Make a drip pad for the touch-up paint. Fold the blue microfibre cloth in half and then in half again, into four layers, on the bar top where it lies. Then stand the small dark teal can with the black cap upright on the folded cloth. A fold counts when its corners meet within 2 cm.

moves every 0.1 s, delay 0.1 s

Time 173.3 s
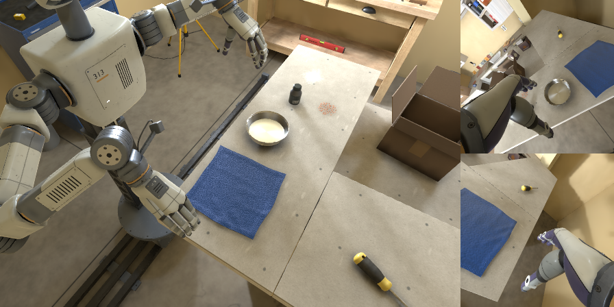C553 R468656323500600500585500447096t515488623i521606624m504606625r487607622l472604602e377642305 L508626433500600500415500553096t515512623i521394624m504394625r487393622l472396602e501616519

hold
B500505500
B500518500
B500532500
B500539501
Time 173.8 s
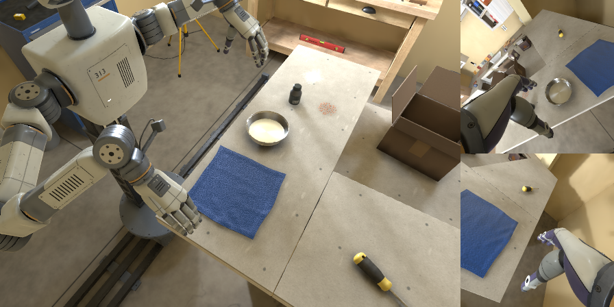C553 R469656325500600501585500447096t515488623i521606624m504606625r487607622l472604602e379642308 L510626435500600501415500553096t515512623i521394624m504394625r487393622l472396602e503616522

B500535501
B500520500
hold
hold
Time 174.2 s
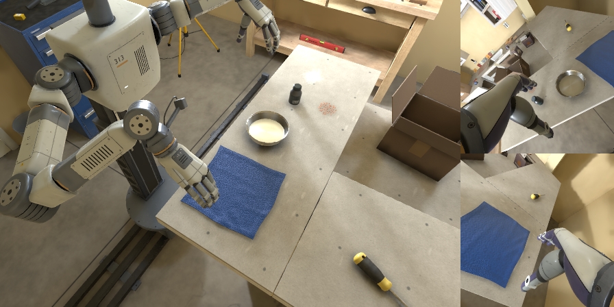C553 R479655341499600499585500448096t515488623i521606624m504606625r487607622l472604602e386642320 L519627451499600499415500552096t515512623i521394624m504394625r487393622l472396602e510616534

hold
hold
hold
hold
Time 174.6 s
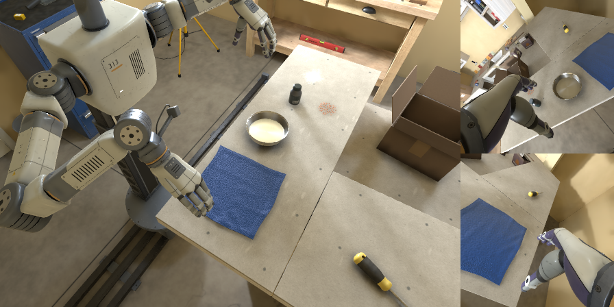C553 R476656336500600500585500447096t515488623i521606624m504606625r487607622l472604602e386642319 L516626446500600500415500553096t515512623i521394624m504394625r487393622l472396602e510616533

hold
hold
hold
hold
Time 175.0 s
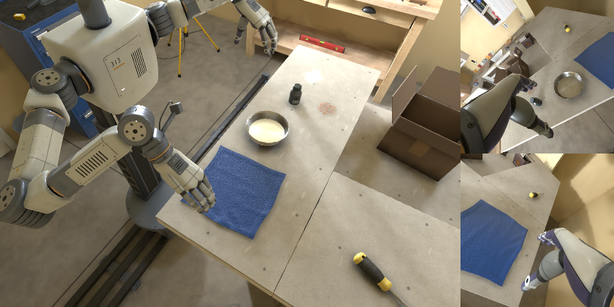C553 R476656337500600500585500447096t515488623i521606624m504606625r487607622l472604602e386642320 L517626447500600500415500553096t515512623i521394624m504394625r487393622l472396602e510616533

hold
Li499500500m500508500r500503501
Li497500500m500530494r500525500l501510505
Li495500500m501553474r501555484l504540505
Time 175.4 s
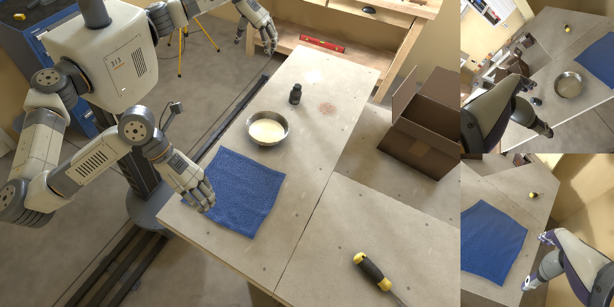C553 R477656337500600500585500447096t515488623i521606624m504606625r487607622l472604602e386642320 L517626447500600500415500553096t515512623i521394624m504399625r487395622l472396602e510616533

Li495500500m502551453r502559458l507562483
Lm502530457r502538446l506552457
Lr502513462l503525456
Ll500503473
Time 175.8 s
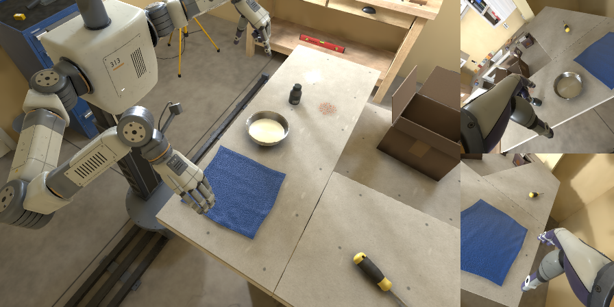C553 R476656337500600500585500447096t515488623i521606624m504606625r487607622l472604602e386642319 L517626447500600500415500553072t515512623i515395624m506455578r489460575l479462577e510616533

Lm500501498r500500496l500500493
Ll501500498
Ll501500498
Ll500499498
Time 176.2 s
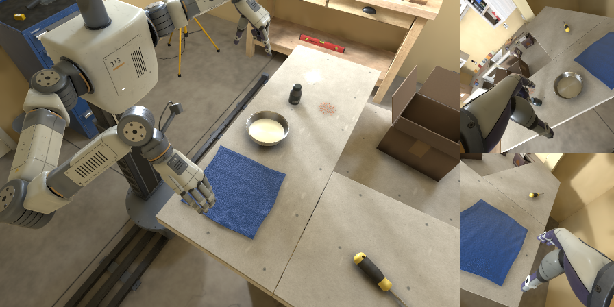C553 R477656337500600500585500447096t515488623i521606624m504606625r487607622l472604602e386642320 L517626447500600500415500553072t515512623i515395624m506457575r490460567l479462562e510616533

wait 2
Ri499500500m500496500
Ri497500500m500476497r500484501l500495502
Ri496500500m501449480r500456492l502471507
Ri495500500m502445456r502438465l506442491
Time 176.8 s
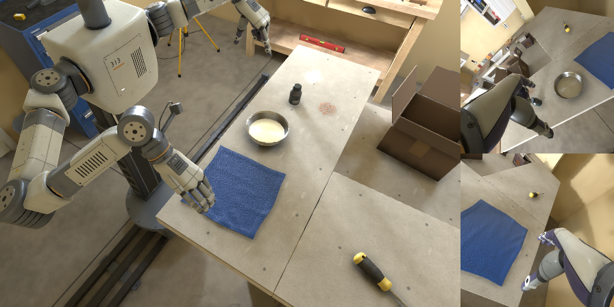C553 R477656337500600500585500447096t515488623i520606624m504599625r488603622l472603603e386642320 L517626447500600500415500553071t515512623i515395624m506457574r490460566l478461560e510616533

Rm502466456r503452448l507441463
Rm501488473r502478457l505467455
Rl501493467
Rm500499495r500500495
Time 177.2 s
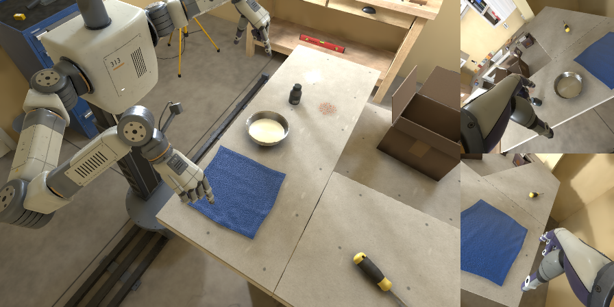C553 R477656337500600500585500447072t515488623i515605624m506545578r490539571l479538568e386642320 L517626447500600500415500553071t515512623i515395624m506457574r490460566l478461560e510616533

Rr500500498
Rr500500498l500500498
hold
Rr500500498
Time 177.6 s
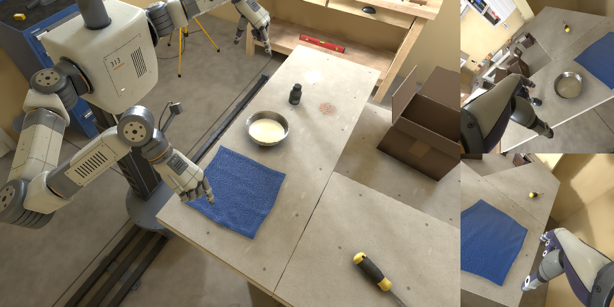C553 R477656337500600500585500447072t515488623i515605624m506544574r490539567l478539560e386642320 L517626447500600500415500553071t515512623i515395624m506457574r490460566l478461560e510616533

Rr500501499
Rr500501499
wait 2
R499502502t500508502i500486502 L497506494t500492502i500514502
R497504504t500512502i500483502 L493512486t500488502i500517502
R496507505t500511501i500485501 L488519478t500489501i500515501
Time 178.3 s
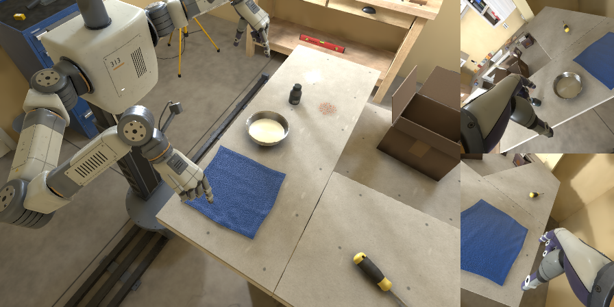C553 R476656338500600500585500447064t515492624i515597625m506544574r490540566l478539560e386642320 L516628445500600500415500553064t515508624i515403625m506457574r490460566l478461560e511616533

R495509506500499499500t500511500i500489500 L485524472499499499500t500489500i500511500
R494510508t500509500i500489500 L483529467t500491500i500511500
R494510509499499499500t500510500i500489500 L482530466500499499500t500490500i500511500
R494510510t500510500i500489500 L482531465500499499500t500490500i500511500
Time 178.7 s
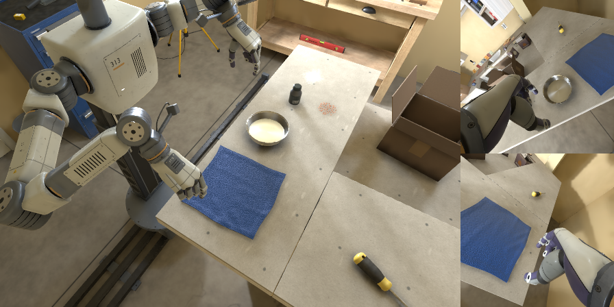C553 R474660341501600500586499448042t515505625i515581626m506544574r490540566l478539560e383644319 L510639433501600499414501552042t515495625i515419626m506457574r490460566l478461560e514617523

R494511509500499499500t500509500i500495500 L482530465499499499500t500491500i500505500
R494512509500499499500t500509500i500496500 L482531466499499499500t500491500i500504500
R493512509t500504500 L482532466499499499500t500496500
R494512509499499499500t500506499i501490498m500500499r500500499l501500499 L482532466499499499500t500494499i501510498m500500499r500500499l501500499
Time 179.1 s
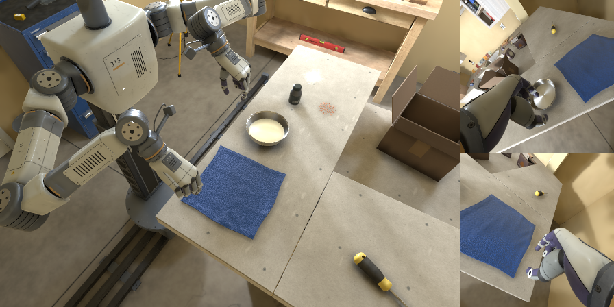C553 R471665345502600499586497449026t515517625i515573626m506544574r490540566l478539560e380646319 L502654416503600499414503550026t515483625i515427626m506457574r490460566l478461560e518621502

R494514509i500499500m500499500r500500499l501500500 L483532468499499499500i500501500m500499500
R494516509500499499500t500508499i500493499l501500499 L483534469499499499500t500492499i500507499m500500499
R494518508499499499500t500501500i499504500m500500501r500500501l500500501 L484536470499499499500t500499500i499496500m500500501
R495520507499499499500l500500501 L486535475499499498500r500500501
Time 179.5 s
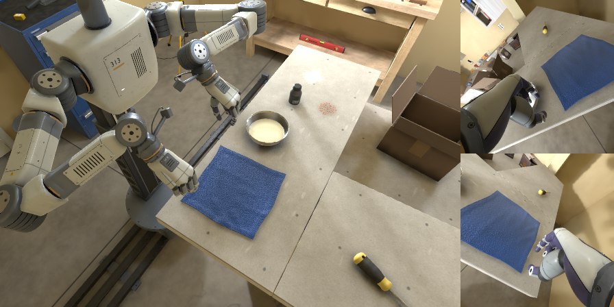C553 R469671348504600498587496451018t515523624i516568625m506543574r490540566l479539559e377648320 L496666404504600498413504549017t515477624i515432625m506457574r490460565l479461559e518625489

R496522506499498499500l500500501 L489534480499499498500i500495501
R498520504 L493528488
R499517502500499499500r500500499l500500499 L497521494499499499500
R500510501 L499511498
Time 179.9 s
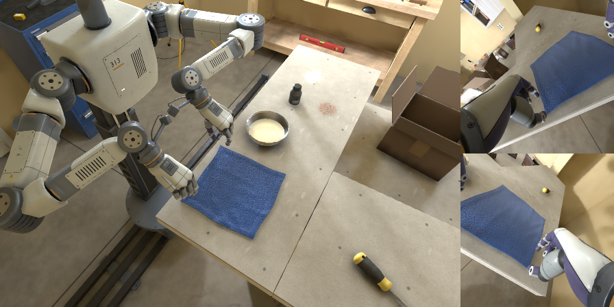C553 R467680350505600497588494452022t515521624i515572625m506544574r490540567l479539560e374651320 L492680396506600497412506548021t515479624i515427626m506457575r490460566l479461559e517632478

hold
R500500500
hold
R500501499 L500501500
R501508499 L501508499
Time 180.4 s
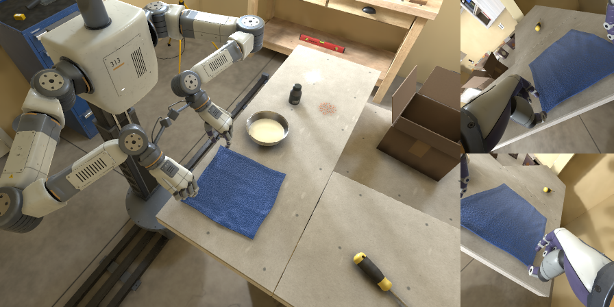C553 R467682350506600497588493453022t515521624i515572625m506544574r490540566l478539559e373652320 L492682396506600497412507547022t515479624i515427626m506457575r490460566l479461559e516634477

R502515499500500499500 L502515499
R502518499 L502518499
R501516499 L502516499
R500511499 L501511499
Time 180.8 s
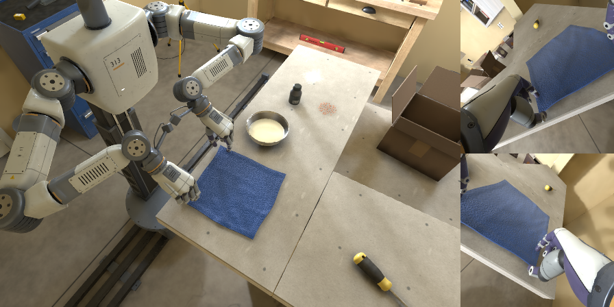C553 R468688350506600497588493453022t515521624i515572625m506544574r490540566l478539559e372654321 L492688396506600497412507547022t515479624i515427626m506457575r490460566l479461559e516636477

R500506500 L500506500
R500503500 L500504500
Rt500504500i500497500 L500504500t500495500i500506499
R501504499i500497501
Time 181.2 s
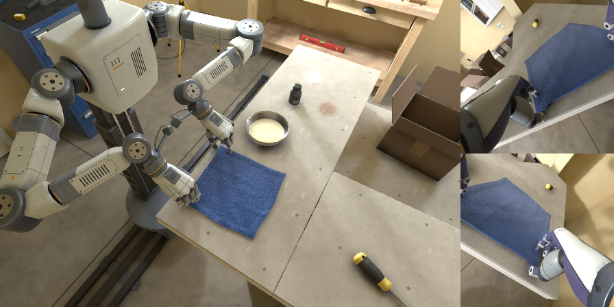C553 R468689350507600497588493453021t515522624i515572625m506544574r490540566l478539559e371655321 L492689395506600496412507547021t515478624i515427626m506457575r490460566l479461559e516638477

Rt500504500 Li500506500
Ri500496500 Lt500496500i499504500
R502503499t500504500i500494499 Lt500496500i499504500
Ri500494500 Li500505500
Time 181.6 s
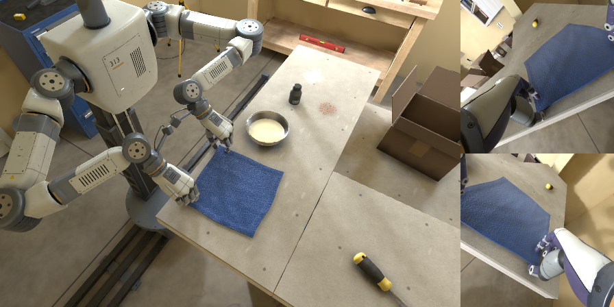C553 R468689350507600497588493453017t515523624i515568625m506544574r490540566l478539559e371655321 L492689396506600496412507547015t515476624i515434625m506457575r490460566l479461559e516638477

Rt500499500i500495500 Lt500501500i500505500
Ri500496500 L503504499500500500500i501505500
Ri500494500 Li501506500
R501504499 L502504500i501506500
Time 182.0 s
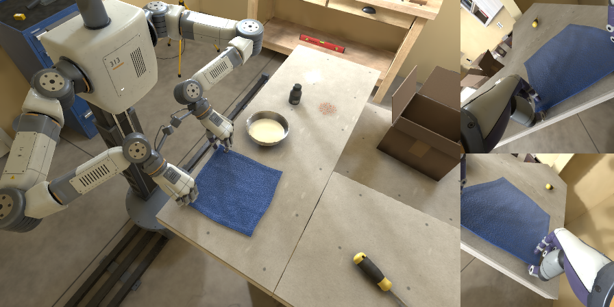C553 R468689350507600497588493453016t515522624i515563626m506544574r490540566l478539559e371655321 L492689395506600496412507547014t515477624i516439626m506457575r490460566l479461559e516638477

Ri501494500 Lt500499500i500506500
Ri501493500 Li500506500
R501503499 Li501506499
Ri501493499 Li501507498
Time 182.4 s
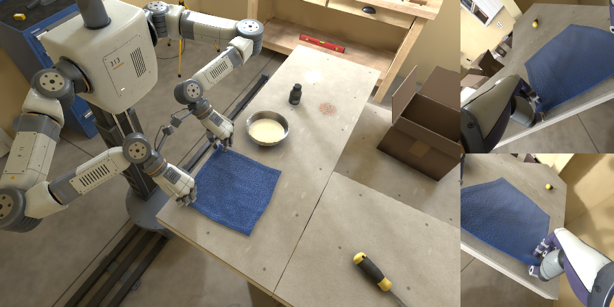C553 R468689350507600497588493453013t515522624i516557626m506544574r490540566l478539559e371655321 L492689395506600496412507547011t515477624i516445626m506457575r490460566l479461559e516638477

Ri501493498 Li501507498
R500504499i501494498 Li500503499
Li500502500
Ri500498500 Li500502500
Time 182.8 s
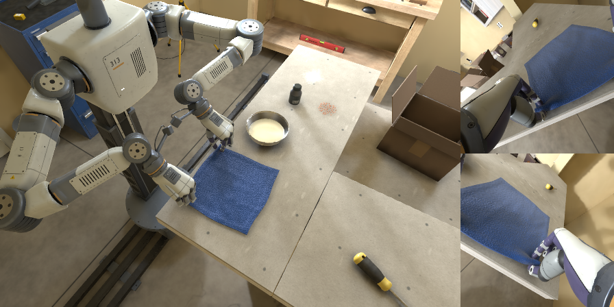C553 R468689350507600497588493453009t515522624i517549625m506544574r490540566l478539559e371655321 L492689396506600496412507547008t515477624i517451625m506457575r490460566l479461559e516638477

hold
Lt500494499
R501503499t500505500 Lt501485498i502509497m500500497r500500498l500500499
Rt501513498i502492497m500500498r500501498l501500499 Lt502478495i503514493r500500497l500500497
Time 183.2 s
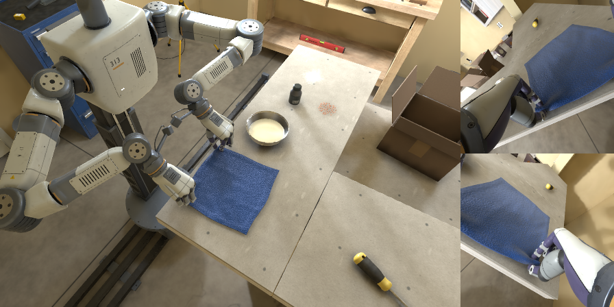C553 R468689350507600497588493453008t515523624i517548625m506544574r490540566l478539559e371655321 L492689396506600496412507547007t515477624i517452624m506457575r490460566l479461559e516638477

Rt501520496i503485494m500500497r500500497l501500497 Lt502477495i503516493m500500497l501500497
R502504499t501521495i503483492m500500497r500500497 Lt502477494m500500497r500500497
Rt502519495m500500497r500500497l501500497 Lm500500497r500500497l501499497
Rm500500497r500500497l501500498 Lt502478494i503513494m500500497
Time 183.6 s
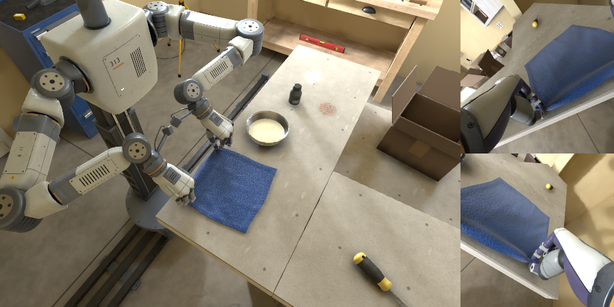C553 R468689350507600497588493453001t515528624i518545623m506544571r490540563l479539557e371655321 L492689396506600496412507547001t515473625i518457623m506457570r490460563l479461556e516638477

Ri503485493m500500497r500500497l500500498 Lm500500497r500500497l500500498
Rm500500497r500500497l500500498 Lm500500497r500499497l500500498
Rt502519495m500500497l500500498 Lt502477494m500500497l500500498
Rm500500497r500501497l500501498 Lm500500497r500499498l500499498
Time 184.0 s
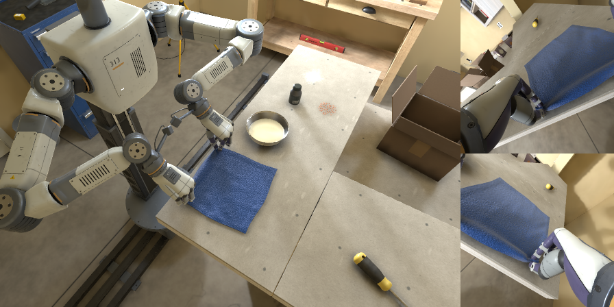C553 R468689350507600497588493453001t515529624i518545624m506544568r490540559l479539554e371655321 L492689396506600496412507547001t515473625i518457623m506457566r490460559l479460553e516638477

Rm500500497l500501498 Lr500499498
R502502498m500500497 L502503499m500499498l500499499
R503495498m500501498r500501499l500501499 L504495498r500499499l500499499
R505485497 L506485497m500499499
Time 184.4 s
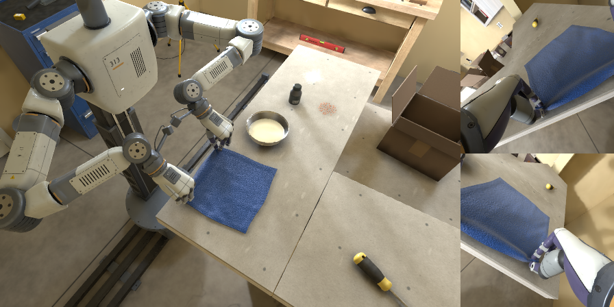C553 R468689350506600497588493453000t515529624i518546624m506544564r490541557l478540552e371655321 L492689396506600496412507547001t515472625i518456623m506456564r490459557l478459551e516638477

R509474495m500501499r499501499l500501499 L509474495t502478493i503514493m500499499r499499499
R513468493r499501499 L513468493500500500500r499499499
R519468489501501503500r499502499 L520469489502501503500
R525474485503501506500 L527474485504501506500
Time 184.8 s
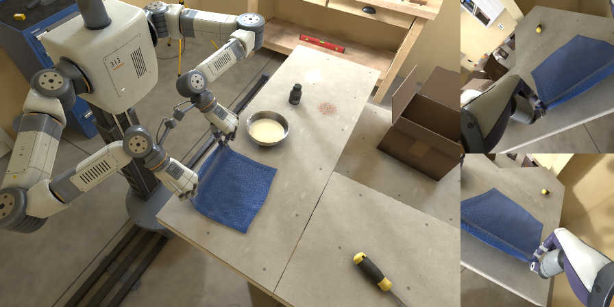C553 R473676347505600497588494452001t515530624i517546624m506545563r490542556l478542551e379651320 L498676392504600498412505548001t515472625i518455623m506455562r490458556l478459551e517630478

R532482482504501508500r500501500 L534482481504501507500
R534489480504501508500 L537489479504501508500
R534496480505501508500 L537496479505501508500
R534502480505501508500 L536503480505501508500
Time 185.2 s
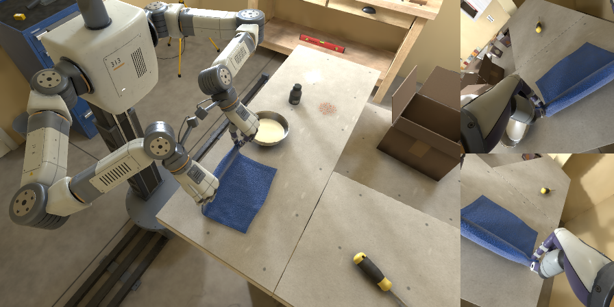C553 R485671340494600503587506451001t515529624i518546624m506545563r490543556l478542551e391648321 L511671385494600503413493549001t515472625i518455623m506455562r490457556l478459551e516628477

R532510480504501508500t502519494 L534510480504501508500
R531517481504501508500 L533517481504501508500
R527523483504501508500 L529524484504501507500
R521526487503501506500 L523528488504501505500
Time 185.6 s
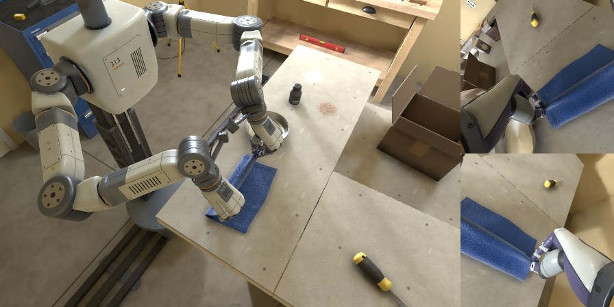C553 R499676333482598511585521451001t515529624i518546624m506545563r490543556l478542551e406647325 L525675378482598511415479549001t515472625i518456623m506455562r490457556l478459551e514629469

R512524492 L514526492502500503500
R505519496500500500500 L506519496
R501510498 L501510499500500499500
L500504501
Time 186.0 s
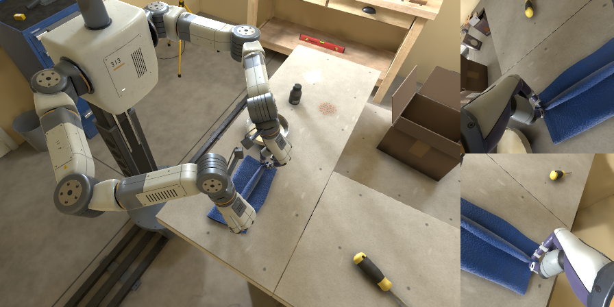C553 R504685330477597513583526451001t515529624i518546624m506545563r490543556l478542551e413649329 L530685375477596513417474549001t515472625i518456623m506455562r490457556l478459551e512634464

R500501500
hold
hold
hold
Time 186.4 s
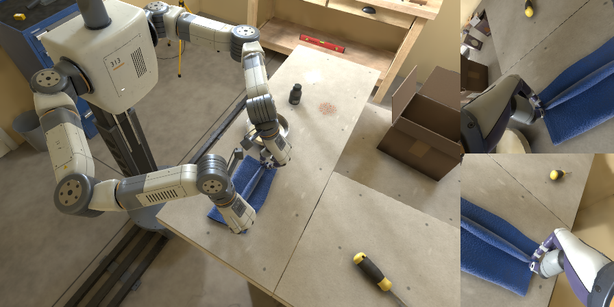C553 R504685330478597513583526451001t515529624i518546624m506545563r490543556l478542551e413649329 L530685375478597513417474549001t515472625i518456623m506455562r490457556l478459551e512635464

Rt502518495i502488494m500500501r500500501l500500501 Lt501480494i502511495m500500501l500500501
Rt501510497i500500499m500499505r500499502l501499503 Lt501488497i500498500m500501505r500501502l501501503
Rt500501499i497517502m500499509r500499505l501498507 Lt500498499i497481503m500502510r500502505l501502507
Rt500497500i497519501m500501507r500498505l501498505 L500500500t500501499i497479503m500500508r500502509l500501505
Rt501495501i498518500m500500506l500499503 Li497477501m500500506l500501503
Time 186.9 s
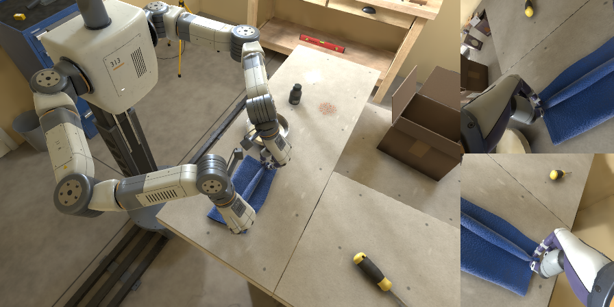C553 R504685330478597513583525451003t514532623i516555625m506544569r490542560l479540555e413649329 L530685375478597514416474549002t515469624i516446626m506457570r490459560l479460555e512635464

Ri499509500m500499504r500500502l500500502 Li499490499l500500502
Rt500499500i499503500r500500502 Li500497499r500500502
Ri500499500r500500502 Li500502499m500500501l501500502
R504499498t500494500i500505500r500500502l501500501 L504499498t500506500i500496500
R510497495499500499500r500500502 L510498495499500498500t500506500i500495500
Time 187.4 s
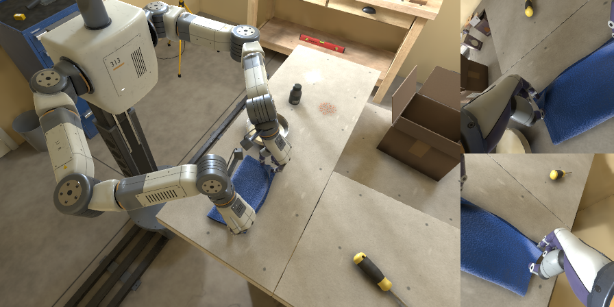C553 R504685330478597513583525451013t515527624i515567625m506543574r490541564l478539558e413649329 L530685375478597514417474549013t515473624i515433625m506456574r490460566l479461559e511635463

R516490492498500496500l500500501 L516490491498500496500
R520480489497500494500 L520479489497500494500
R517473492496503494500r500499501 L517471492497500494500t500511500i500489500
R509474498496508494500 L509468499497499495500t500516500i500485500
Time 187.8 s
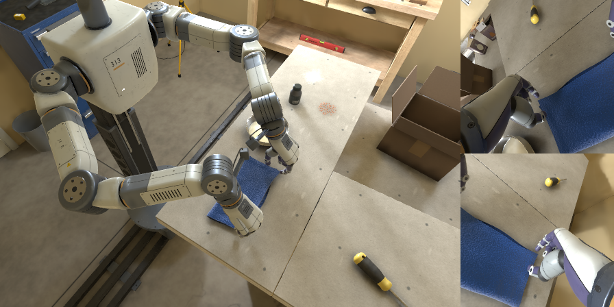C553 R510681326482598510585520451021t515521624i515572625m506543574r490541565l478539559e416647330 L537681372483598511415480549021t515478624i515428625m506456574r490460566l479461559e510632461

R503480504496513495500 L504470507498498497500
R501487509497516496500 L504475514499498498500
R503492514497517497500 L506479521499498498500
R504494518497517498500e512500507 L509482527499497498500
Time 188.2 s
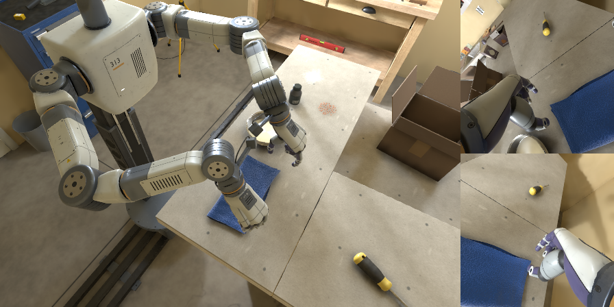C553 R513672327492599507576511436022t515521624i515573625m506543574r490540566l478539559e418643331 L540668374488599508413486548043t515493624i515413625m506456574r490460566l479461559e511626464

R505495521497517498500e515502509 L511484533499497499500e512497531
R506496524497518497500 L511486538499498499500
R506497527497518497500 L512488542499498499500
R507497529497517498500e519491513 L512489545499498499500
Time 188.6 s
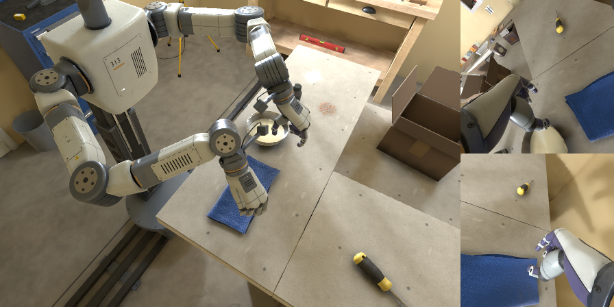C553 R515670336497600505557505418022t515521624i515573625m506543574r490540566l478539559e424644334 L544662387491599506411489545045t515494624i515413625m506456574r490460566l479461559e516624478

R507499531497517498500e521483514 L513492548500497499500
R508500532497517497500e522481516 L514494549500497499500
R508501532497517497500e523482519 L515495550499498499500
R507502532498518498500e523480521 L515496551499498499500
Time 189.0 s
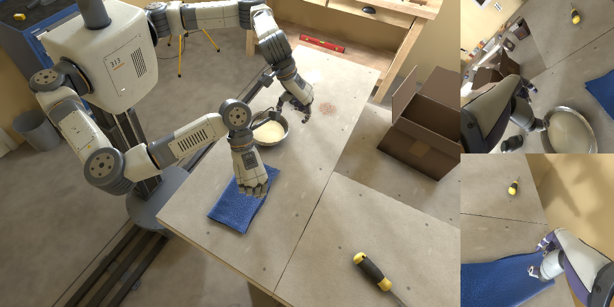C553 R518669348503600500535499406022t515521624i515573625m506543574r490540566l478539559e432638340 L549658407493600505409491541045t515494624i515413625m506456574r490460566l479461559e519623497

R507502532498518498500e524480524 L514498550500498499500e500503526
R508503531497517497500e524482527 L514499548500498498500e494505543
R508505530497517497500e522485529 L514500547499498498500
R507506529498517497500e522489531 L513502546499497499500
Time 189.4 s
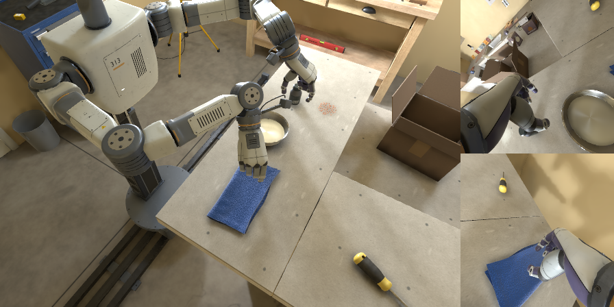C553 R521671363507600494506494400022t515521624i515573625m506543574r490540566l478539559e444629354 L556657431495600503408495538045t515494624i515413625m506456574r490460566l479461559e516626521

R506507527498518497500e522494533 L512503542499497499500
R506508524497518498500e519498534 L511504538499498498500
R505509521497517498500e518503533 L509505532499498498500
R504510518497517497500e515502531 L508506527500498499500
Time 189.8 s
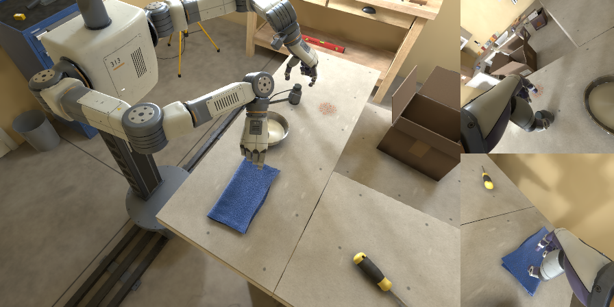C553 R523673373509599489482491402022t515521624i515573625m506543574r490540566l478539559e451627365 L560658447497600501407497535045t515494624i515413625m506456574r490460566l479461559e512627532

R503511514497517497500e512501529 L506506521500498499500
R502511509498515497500e510499525 L504507514499498499500
R501509505499511498500e507500518 L502505507499498499500
R500506502499508499500e504503512 L501504503
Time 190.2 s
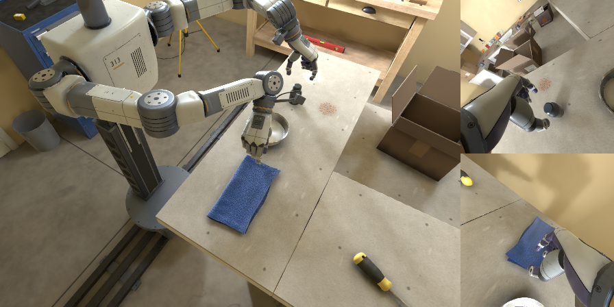C553 R525678380510598483459488410022t515521624i515573625m506543574r490540566l478539559e456628377 L562660456499600500405499533045t515494624i515413625m506456574r490460566l479461559e509629540

R500504500499505500500e502503508 L500503501
Re501501504 L500502500500499500500
L500500500
hold
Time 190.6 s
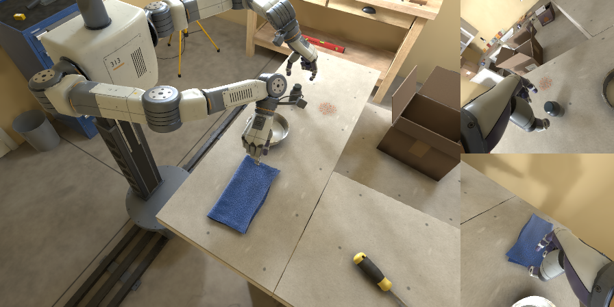C553 R525680380509598481451488414022t515521624i515573625m506543574r490540566l478539559e457629381 L563662457499600500405500531045t515494624i515413625m506456574r490460566l479461559e508629541

hold
Li500499500m500501501
Lt500504501i501494501m499500512r500501505l500501501
Lt500510500i503487500m498489532r500499525l501503514
Lt500515500i505487500m498458547r498473550l499491538
